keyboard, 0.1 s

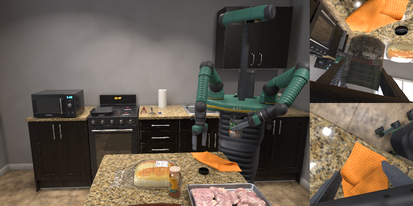R 289 562 1373, 0 100 0, 72 0 69, 93. L 465 396 1257, -83 47 30, -34 0 -94, 74. Base. Camera 1544, 0 20 98, 100 1 0

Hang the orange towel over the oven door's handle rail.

R> d2 f10 w1 q2 L> x19
